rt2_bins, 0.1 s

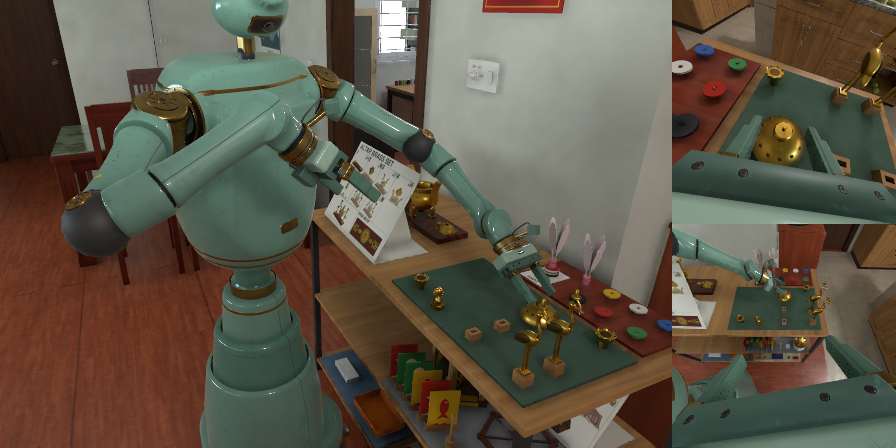R 409 -107 416, 38 61 -69, 92 -35 20, 110. L 665 313 78, 75 -30 -58, -37 -93 0, 60. Base. Camera 882 -779 720, -55 73 -41, 80 60 -1

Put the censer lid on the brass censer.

0 128 128 128 128 128 128 0 130 127 125 128 128 128 115 128 128 128
